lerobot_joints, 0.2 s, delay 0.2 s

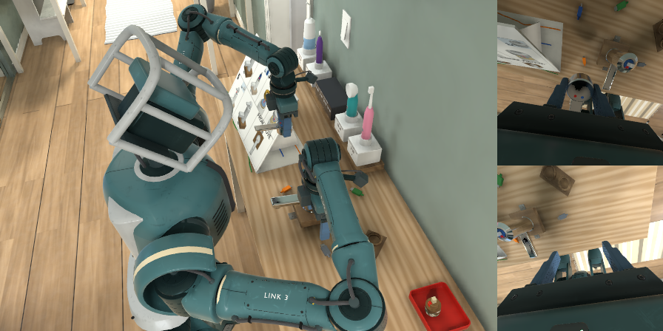R joints 100 29 -79 116 -75 100 -93, 349 -67 246, 0 0 -100, 5 -100 0, 80. L joints -33 119 48 125 116 -85 57, 342 263 251, -1 0 -100, 6 -100 -1, 44. Torso joints 431. Base. Camera 163 -657 1062, 5 70 -71, 98 -16 -9
{"right_j1.pos": 99.7, "right_j2.pos": 28.9, "right_j3.pos": -79.2, "right_j4.pos": 116.3, "right_j5.pos": -75.3, "right_j6.pos": 99.8, "right_j7.pos": -93.5, "right_grip.pos": 73, "left_j1.pos": -32.8, "left_j2.pos": 119.4, "left_j3.pos": 47.8, "left_j4.pos": 125.1, "left_j5.pos": 116.5, "left_j6.pos": -85.3, "left_j7.pos": 56.6, "left_grip.pos": 40, "t1.pos": 431.0, "forward.pos": 0.0, "left.pos": 0.0, "turn_left.pos": 0.0}

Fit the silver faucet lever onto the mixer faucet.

{"right_j1.pos": 100.1, "right_j2.pos": 40.7, "right_j3.pos": -77.8, "right_j4.pos": 123.6, "right_j5.pos": -72.7, "right_j6.pos": 101.2, "right_j7.pos": -97.5, "right_grip.pos": 73, "left_j1.pos": -37.1, "left_j2.pos": 128.6, "left_j3.pos": 50.2, "left_j4.pos": 122.1, "left_j5.pos": 118.9, "left_j6.pos": -79.6, "left_j7.pos": 59.9, "left_grip.pos": 31, "t1.pos": 431.1, "forward.pos": -0.2, "left.pos": -0.1, "turn_left.pos": 0.0}
